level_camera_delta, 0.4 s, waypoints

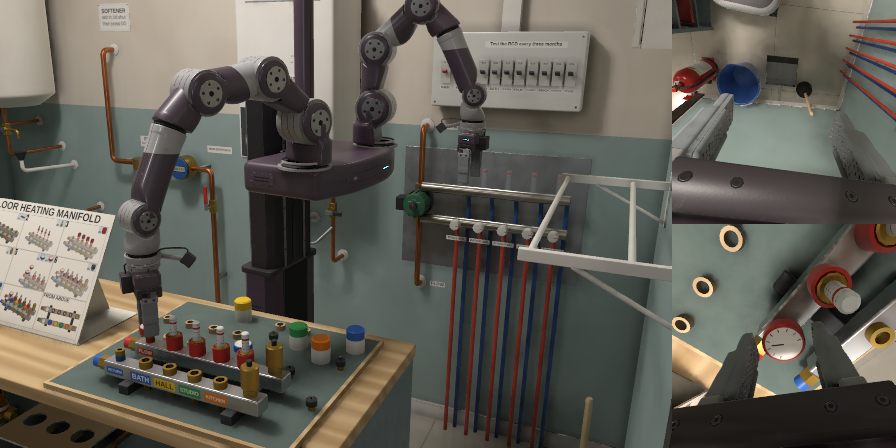R -376 543 1146, 0 100 0, 44 0 -90, 53. L 377 351 1711, 0 100 0, 50 0 87, 94. Base. Camera 1505, 0 28 96, 100 0 0

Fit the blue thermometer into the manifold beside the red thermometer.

R516450502500496500500 L500500500 B500500500
